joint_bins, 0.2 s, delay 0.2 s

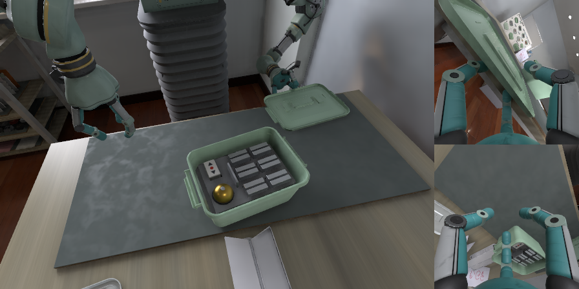R joints 100 27 -101 66 -113 107 71, 616 -203 216, 0 0 -100, -40 92 0, 49, tips 0 -33 146, 28 16 146, -29 16 146. L joints 4 63 -78 112 -48 -98 -21, 367 368 17, 99 12 0, 0 0 100, 66, tips 0 41 147, 36 -20 147, -36 -20 147. Torso joints 329. Base. Camera 1003 -15 554, -64 6 -76, 18 98 -7

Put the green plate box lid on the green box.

128 128 128 128 128 128 128 89 128 128 128 128 128 128 128 128 128 128 128 128 128 128 128 128 111 128 121 128 123 131 128 133 131 128 128 128 128 128
